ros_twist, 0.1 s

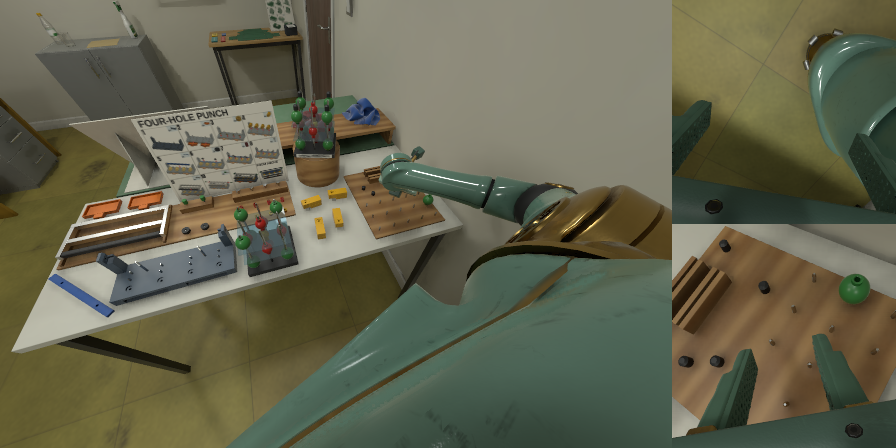R 423 -571 906, 26 -62 -74, -93 -38 -1, 45. L 97 335 749, 0 0 -100, 0 -100 0, 110. Base. Head -38 51. Camera 109 -47 1418, 49 -39 -78, -62 -79 0

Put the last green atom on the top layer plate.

right_twist: {linear: {x: -0.092, y: -0.209, z: -0.055}, angular: {x: -0.03, y: 0.02, z: -0.59}}
right_gripper: {position: 0.045}
left_twist: {linear: {x: 0.000, y: 0.000, z: 0.000}, angular: {x: 0.00, y: 0.00, z: 0.00}}
left_gripper: {position: 0.110}
cmd_vel: {linear: {x: 0.000, y: 0.000}, angular: {z: 0.00}}
head: {pan: 0.00, tilt: 0.00}
